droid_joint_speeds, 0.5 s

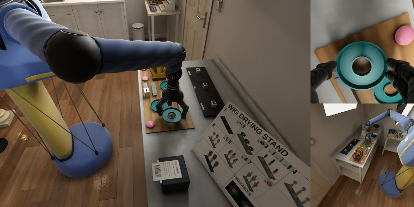R joints 104 70 -123 104 -69 -1 -18, 651 -577 862, 1 0 -100, -77 64 0, 107, tips 0 -67 177, 15 61 178, -15 62 178. Torso joints 734. Base. Camera 335 -1175 1556, 26 69 -68, 93 -37 -2

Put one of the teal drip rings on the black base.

[-0.02, -0.30, 0.06, -0.44, -0.02, 0.21, -0.11, 0.40, 0.000, 0.000, 0.000, 0.000, 0.000, 0.000, 0.000, 0.000, 0.000, 0.000, 0.000, 0.000, 0.000]
